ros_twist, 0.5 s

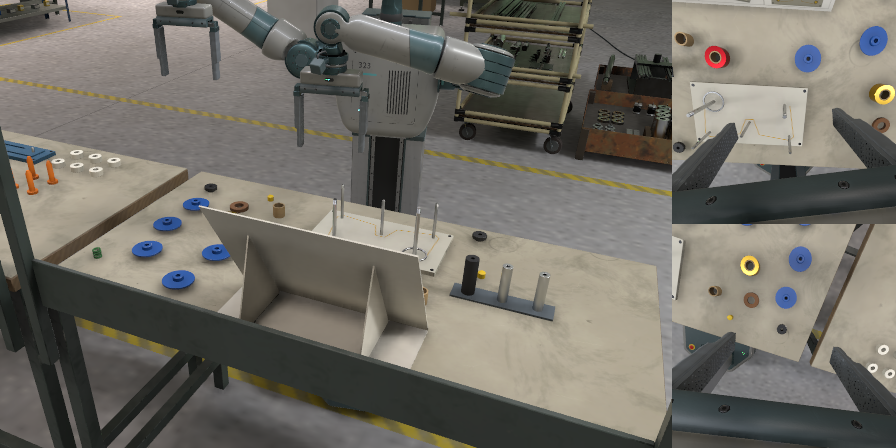R 379 -469 365, 0 0 -100, -1 -100 0, 128. L 552 -68 279, 0 0 -100, 0 -100 0, 128. Base. Camera 1822 188 787, -86 -16 -48, -20 98 2

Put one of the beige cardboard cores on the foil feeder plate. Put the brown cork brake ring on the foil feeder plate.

right_twist: {linear: {x: -0.050, y: -0.043, z: -0.181}, angular: {x: -0.01, y: 0.01, z: -0.55}}
right_gripper: {position: 0.128}
left_twist: {linear: {x: 0.103, y: 0.140, z: -0.122}, angular: {x: -0.01, y: 0.01, z: 0.09}}
left_gripper: {position: 0.128}
cmd_vel: {linear: {x: 0.000, y: 0.000}, angular: {z: 0.000}}
